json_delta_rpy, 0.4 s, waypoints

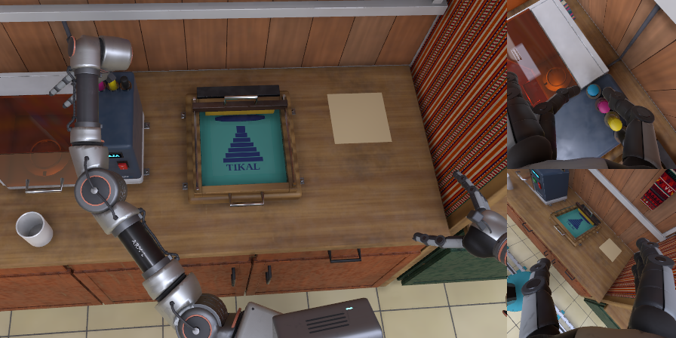R 419 -137 571, 49 66 -58, 87 -30 40, 126, tips 0 -75 145, 23 74 147, 0 74 147, -23 74 147. L 568 816 331, 7 59 -81, 97 -22 -7, 34, tips 0 26 145, 23 -102 129, 0 -25 147, -23 -100 131. Base. Camera -94 160 1561, 42 9 -90, 34 -94 6

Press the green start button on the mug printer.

{"right": {"position": {"x": -1.0, "y": 0.4, "z": 0.3}}, "left": {"position": {"x": -107.1, "y": -100.9, "z": 10.4}, "rotation": {"roll": 2.9, "pitch": -3.6, "yaw": -23.6}, "thumb": {"thumb_x": 0.0, "thumb_y": 0.8, "thumb_z": -0.4}, "index": {"index_x": 0.0, "index_y": 0.1, "index_z": 0.0}, "middle": {"middle_x": 0.0, "middle_y": -0.5, "middle_z": -0.1}, "ring": {"ring_x": 0.0, "ring_y": -3.9, "ring_z": -4.0}}, "base": {"forward": 0.0, "left": 0.1, "turn_left": 0.0}}
